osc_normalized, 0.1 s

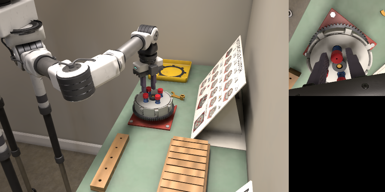R 649 132 116, 0 0 -100, 66 75 0, 34. Base. Camera 895 -813 685, -23 82 -53, 97 25 -3

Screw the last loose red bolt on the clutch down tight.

[-0.001, -0.003, -0.001, 0.000, 0.000, 0.356, 0.38, 0.000, 0.000, 0.000]
